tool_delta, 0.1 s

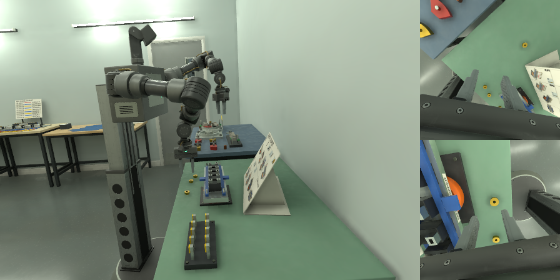R -139 420 1148, 0 100 0, -99 0 -10, 42. L 62 190 1561, 1 100 0, 63 0 -77, 42. Base. Camera 552, -1 23 97, 100 6 0

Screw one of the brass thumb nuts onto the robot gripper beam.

R489508561500500494500 L500500501500500500500 B500500500
